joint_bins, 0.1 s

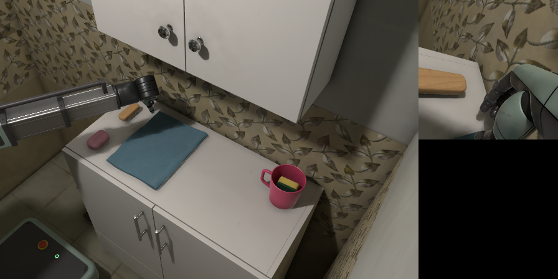R joints 32 90 138 134 39 -77 -90, 712 -270 67, 15 -6 -99, 64 77 5, 27, tips 15 26 125, 24 68 126, 6 68 125, -10 40 66. Torso joints 649. Camera -49 -1029 1098, 55 35 -76, 56 -83 2

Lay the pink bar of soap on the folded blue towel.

129 128 125 125 129 118 120 85 128 125 128 128 131 128 128 131 128 128 128 128 128
